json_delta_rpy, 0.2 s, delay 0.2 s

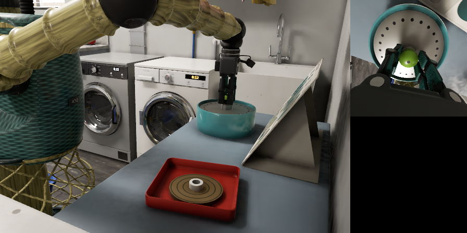R 699 206 119, 0 0 -100, 0 -100 0, 41. Camera 840 -810 379, -30 90 -32, 95 32 2

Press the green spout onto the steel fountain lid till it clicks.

{"arm": {"position": {"x": -0.1, "y": 0.3, "z": 0.0}, "grip": 0.59}}
